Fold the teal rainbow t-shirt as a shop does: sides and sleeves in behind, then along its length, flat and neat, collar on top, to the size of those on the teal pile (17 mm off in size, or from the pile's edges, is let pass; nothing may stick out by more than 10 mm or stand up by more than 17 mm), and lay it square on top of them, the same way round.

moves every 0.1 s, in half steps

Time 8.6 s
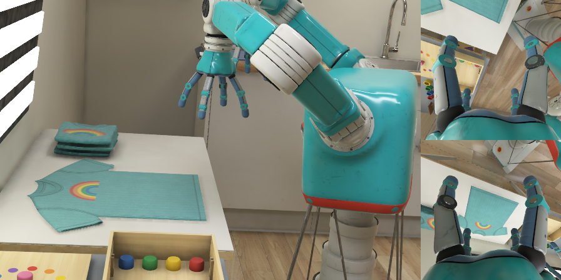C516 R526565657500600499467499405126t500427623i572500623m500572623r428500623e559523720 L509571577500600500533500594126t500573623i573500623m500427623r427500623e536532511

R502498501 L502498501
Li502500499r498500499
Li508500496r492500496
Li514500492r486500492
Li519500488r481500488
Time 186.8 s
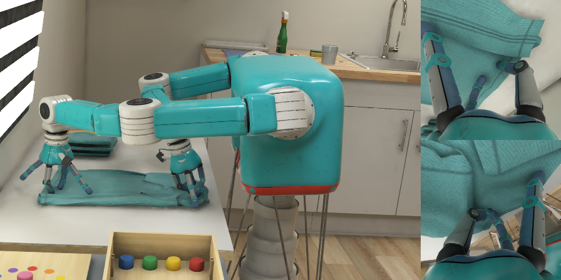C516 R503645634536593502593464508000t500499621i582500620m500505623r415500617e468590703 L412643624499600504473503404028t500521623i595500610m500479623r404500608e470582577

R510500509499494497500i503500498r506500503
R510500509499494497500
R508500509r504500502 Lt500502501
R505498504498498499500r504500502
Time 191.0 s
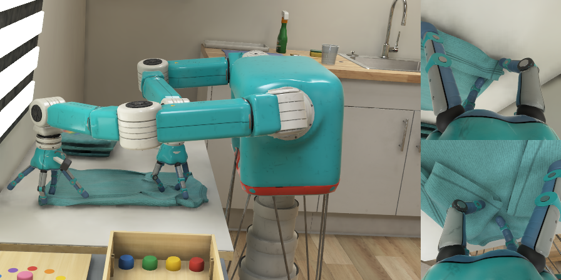C516 R486643638500600500588500548031t500478623i597500608m500522622r405500610e465580707 L412641606500600500493500400034t500524621i594500611m500477621r406500610e471581564

R495496496t500501500i499500500m500498500 L502496501t500497501m500502501r499500499
R494498498t500512494i497500502m500482492r501500500 Lt500499502m500500503
R497498497t500505500i501500499m500496500r498500498 Lt500496500m500503501
R497498497t500501502m500500502 Lt500495500m500504500
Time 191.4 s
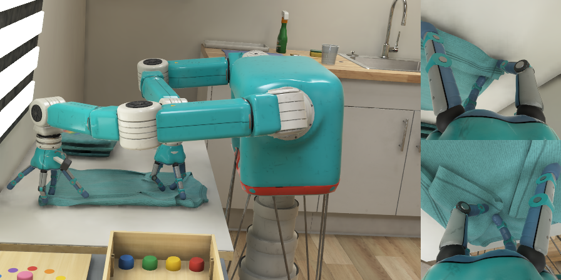C516 R485643638500600500588500548013t500486620i592500612m500512619r407500612e465580707 L412641606500600500493500400032t500523623i594500611m500477623r404500608e471581564

R497496497t500499503m500503504 Lt500491500m500509500
R497496497t500503501m500499502 Lt500495500m500505500
R497498497t500505500m500496500 Lt500495500m500505500
Rm500495499 Lt500497499m500505498
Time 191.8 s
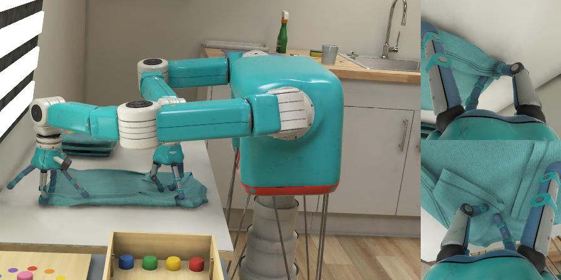C516 R484643637500600500588500548014t500487623i595500610m500515623r406500610e465580706 L412641606500600500493500400018t500515623i594500611m500484623r404500608e471581564

Rt500512493i500500499m500481489r500500499 Lt500486492i500500499m500521488r502500502
Rt500521486i498500502m500470478r502500502 Lt500477485i498500502m500532476r504500503
Rt500525480i495500504m500467469r504500503 Lt500476481i496500503m500532471r505500504
Ri495500504m500470473r505500504 Lt500480485i495500504m500527476r505500504
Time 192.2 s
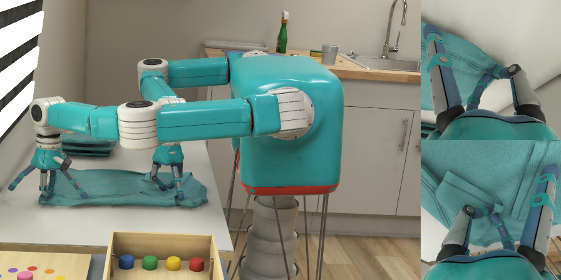C516 R484643637500600500588500548000t500493620i591500613m500505619r409500613e465580706 L412641607500600500493500400000t500507619i590500614m500495618r408500612e471581564

Rt500522482i495500504r505500504 Li495500503r505500504
Ri495500503r506500504 Li495500504r505500504
Rr504500502 Lt500480484i496500503r506500504
Ri498500502r502500501 Li495500503m500528475r506500504
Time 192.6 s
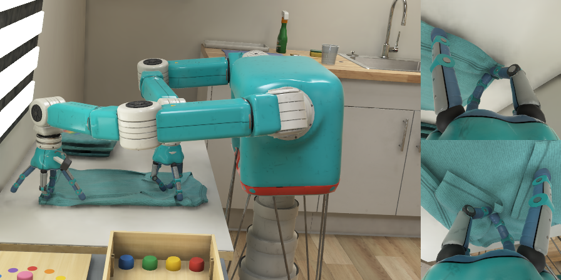C516 R484643637500600500588500548000t500493620i585500617m500505619r415500617e465580706 L412641607500600500493500400000t500507619i586500617m500495618r413500616e471581564

Ri495500503r504500502 Li498500501r506500503
Rr506500503 Lr506500503
R502492501r506500503 L501492504t500479484i498500501r506500503
R501488503r505500503 L500486508502502501500
